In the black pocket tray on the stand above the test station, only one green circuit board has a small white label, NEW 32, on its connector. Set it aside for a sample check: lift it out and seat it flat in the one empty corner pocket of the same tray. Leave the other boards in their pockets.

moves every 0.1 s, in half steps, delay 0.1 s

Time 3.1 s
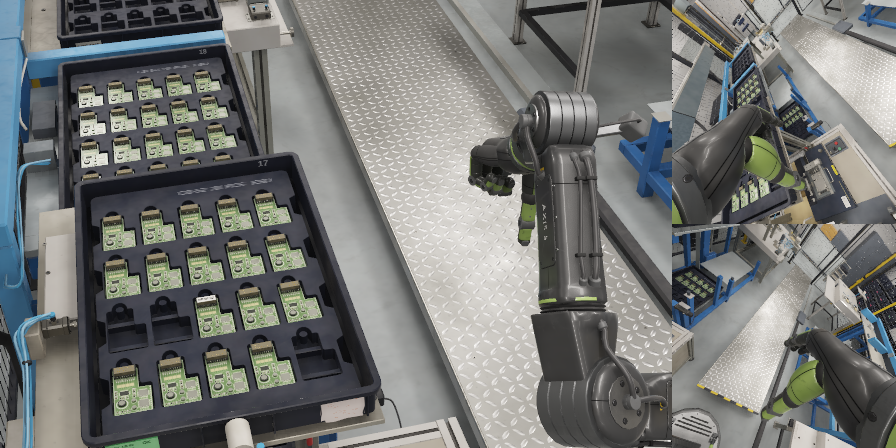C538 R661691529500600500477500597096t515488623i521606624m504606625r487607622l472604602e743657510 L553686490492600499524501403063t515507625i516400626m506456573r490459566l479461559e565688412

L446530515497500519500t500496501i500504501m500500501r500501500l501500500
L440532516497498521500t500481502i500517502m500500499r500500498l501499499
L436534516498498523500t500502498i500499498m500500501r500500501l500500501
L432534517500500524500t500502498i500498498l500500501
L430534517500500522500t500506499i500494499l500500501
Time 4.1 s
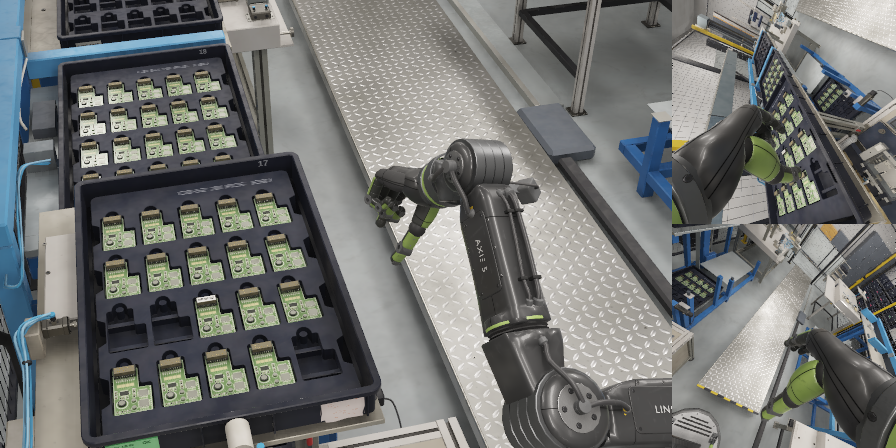C538 R661691529500600500477500597096t515488623i521606624m504606625r487607622l472604602e743657510 L515705501456590495524506403042t515492625i515414626m506456574r490460566l479461559e558700418

L432526515499500520500t500497500
L437526514499500520500t500496500i500505500
L445524513499500518500t500495500i500505500
L451524512499498516500i500505500
L459520509500498514500t500497500i500505500
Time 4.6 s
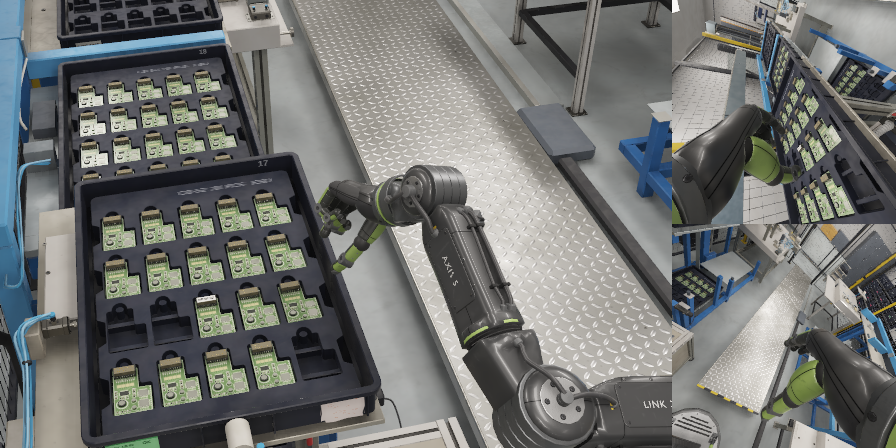C538 R661691529500600500477500597096t515488623i521606624m504606625r487607622l472604602e743657510 L496713505441580493523508403035t515488625i515420625m506456574r490460566l479461559e556704421

L469516507500500512500t500497500
L478510504500500510500t500496500
L488504502t500496500
L496502501t500491499i500509499m500500498r500500499l500500499
L500498500500500502500t501483497i502519496m500500497r500500497l500500497
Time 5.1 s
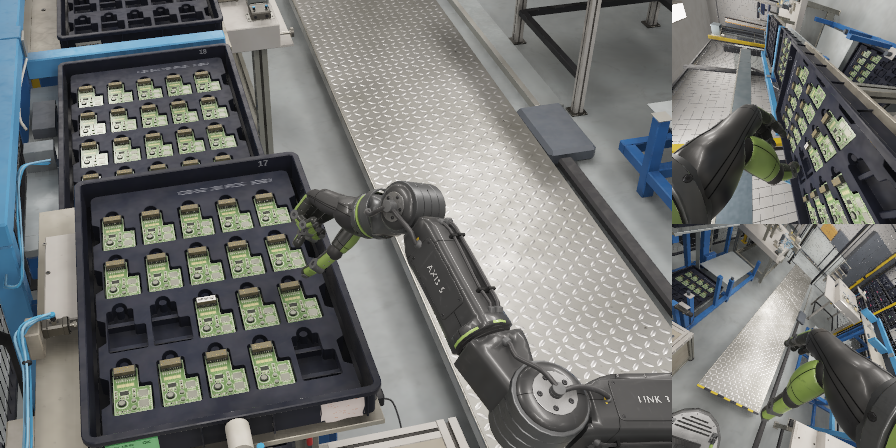C538 R661691529500600500477500597096t515488623i521606624m504606625r487607622l472604602e743657510 L487717507434574492523510403028t515483624i515425625m506456574r490460566l479461559e556705423

Lt500495499i500505499m500500499r500500499l501500500
Lt499505501i499492501m500500502r500500501l500500501
Lt499510502m500500502
Ll500500501
L506496497
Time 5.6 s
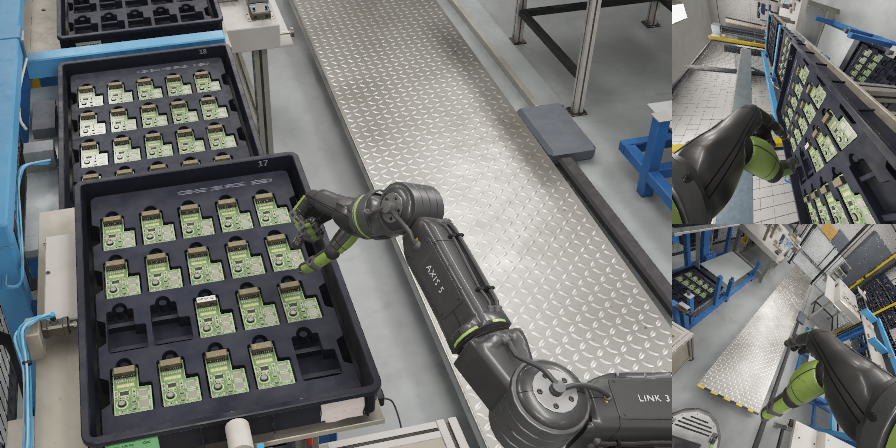C538 R661691529500600500477500597096t515488623i521606624m504606625r487607622l472604602e743657510 L487718507433574492523510403022t515479624i515427625m506456574r490460565l479461559e556704423

L507494495
hold
hold
hold
L498498500
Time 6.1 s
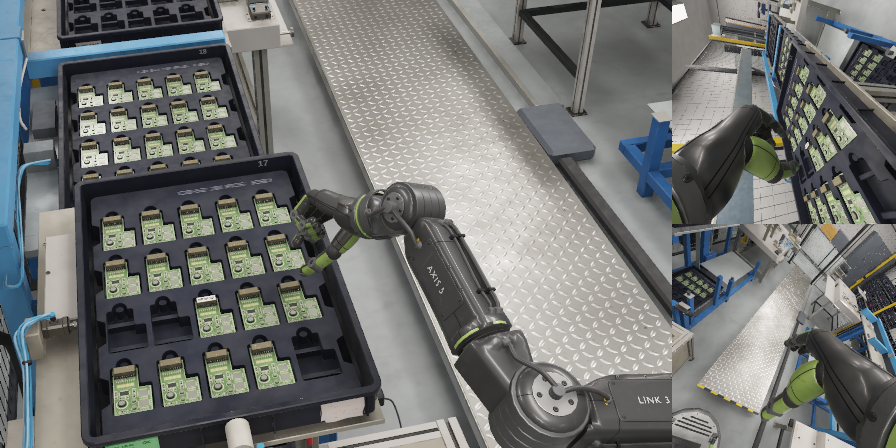C538 R661691529500600500477500597096t515488623i521606624m504606625r487607622l472604602e743657510 L487717507433574492523510403026t515482625i515425625m506456574r490460566l479461559e556705423

L492500501t500499500i500501500
L482504503500500502500
L474508504t500498500
L469512507500500502500i500501500
L467514509501500504500
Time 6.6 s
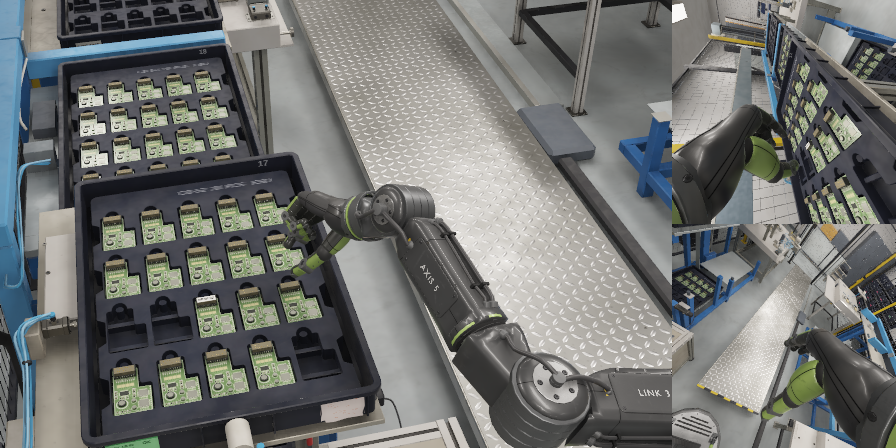C538 R661691529500600500477500597096t515488623i521606624m504606625r487607622l472604602e743657510 L484718508433574492523510403025t515481625i515425625m506456574r490460566l479461559e556703425

L463516510t501493499i501506499m500500499r500500499l500500499
L459518511501500504500t500498500i500503500m500500501r500500501l501500500
L458520513t501491498i501508499m500500499r500500499l500500499
L458526513501500504500t499500500i500501500m500500501r500500501l500500501
L458528513t500494499i500505499m500500499r500500499l500500499
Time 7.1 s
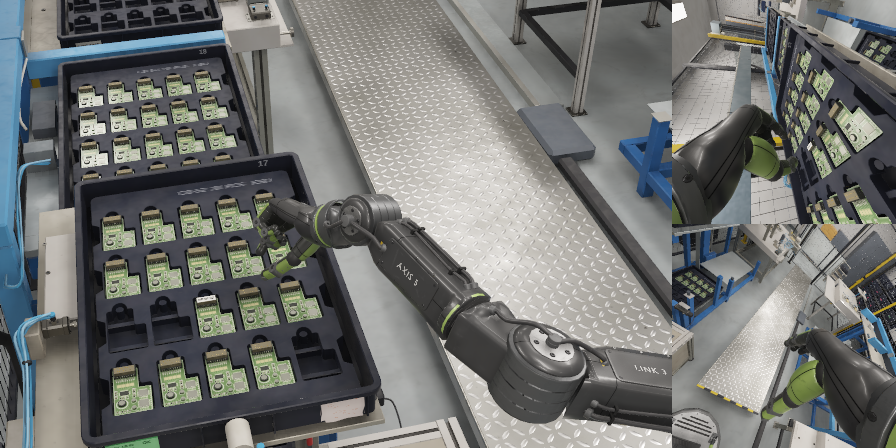C538 R661691529500600500477500597096t515488623i521606624m504606625r487607622l472604602e743657510 L472724512431572491523511403018t515476624i516430625m506456574r490460566l479461559e556699433

L459530511501500504500t499503501i499497501m500500501r500500501l500500501
L461528510501500506500t500495499i500505499m500500499r500500499l500500499
L465528510t500502501i500499501m500500501r500500501l500500501
L471526507501500504500t500495499i500504499m500500499r500500499l501500500
L476524504t500502501i499497501m500500501r500500501
